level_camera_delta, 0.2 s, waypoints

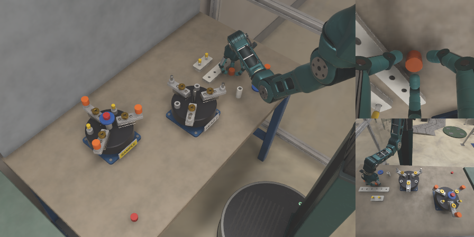R 257 1193 1182, 0 100 0, -18 0 -98, 44, tips 0 -31 152, 26 15 152, -26 15 152. Camera 1221, 1 80 60, 100 -1 0

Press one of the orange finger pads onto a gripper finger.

R500508500500500500501t500500500i499500500m501500500
